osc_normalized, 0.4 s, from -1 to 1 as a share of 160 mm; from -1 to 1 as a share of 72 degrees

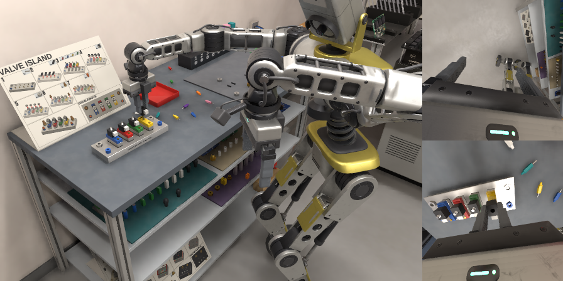R 604 -239 105, 0 0 -100, -80 -60 0, 21. L 385 383 317, 0 0 -100, 0 -100 0, 110. Base. Camera 597 953 805, -16 -79 -59, -98 20 1

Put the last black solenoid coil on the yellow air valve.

[0.002, 0.002, -0.132, 0.000, 0.000, 0.000, 0.72, 0.000, 0.000, 0.000, 0.000, 0.000, 0.000, -1.00, 0.000, 0.000, 0.000]
